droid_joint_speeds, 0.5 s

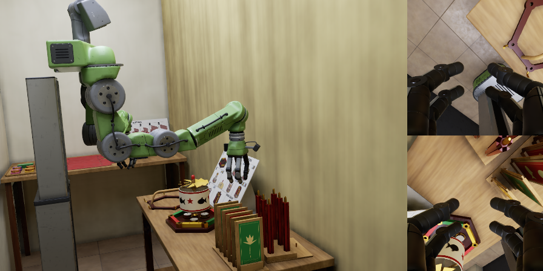R joints -7 5 69 37 122 146 -98, 561 -134 250, -1 0 -100, -68 -73 0, 39, tips 18 -28 146, 18 28 146, -18 28 146, -18 -27 147. L joints 70 -17 81 43 128 137 -167, 223 592 200, -1 0 -100, 71 -71 0, 30, tips 18 23 147, 18 -23 147, -18 -23 147, -18 23 147. Torso joints 756. Base. Camera -19 -1559 642, 30 94 -14, 95 -31 -6

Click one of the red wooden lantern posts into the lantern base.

[0.31, 0.29, -0.41, 0.06, 0.11, -0.14, 0.51, 0.69, 0.000, 0.000, 0.000, 0.000, 0.000, 0.000, 0.000, 0.000, 0.000, 0.000, 0.000, 0.000, 0.00, 0.00, 0.00, 0.00, 0.00, 0.00, 0.00, 0.76, 0.000, 0.000, 0.000, 0.000, 0.000, 0.000, 0.000, 0.000, 0.000, 0.000, 0.000, 0.000, 0.000, 0.000, 0.000, 0.000]
